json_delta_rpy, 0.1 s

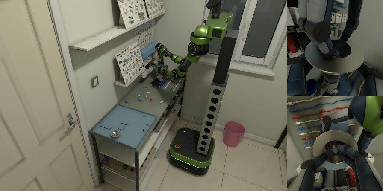R 589 -324 1032, 1 1 -100, 8 100 1, 9, tips 0 -14 146, 12 12 147, -12 12 147. L 585 -324 998, 62 -74 -26, -76 -65 1, 67, tips 0 41 145, 12 -45 147, -12 -42 147. Base. Camera -169 1647 1980, 37 -74 -56, -89 -45 0

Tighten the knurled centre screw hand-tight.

{"right": {"position": {"x": -0.6, "y": 0.4, "z": -0.3}, "rotation": {"roll": 0.0, "pitch": 0.4, "yaw": 12.5}, "grip": 0.08, "middle": {"middle_x": 0.0, "middle_y": -0.6, "middle_z": -1.4}}, "left": {"grip": 0.41}}
